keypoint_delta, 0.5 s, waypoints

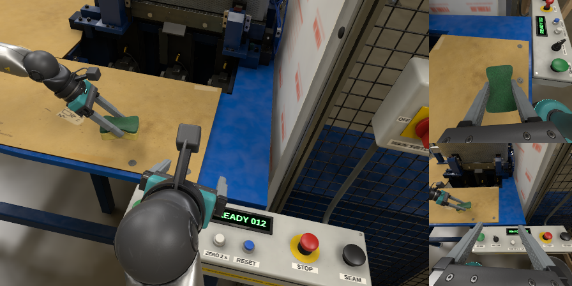R 7 404 296, 13 63 77, 97 9 -24, 80. L -190 615 599, 65 76 3, 6 -1 -100, 45. Camera 695, 7 74 67, 100 -10 0

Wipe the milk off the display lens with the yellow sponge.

R500500500500500500500500500 L446544523497502501500501493
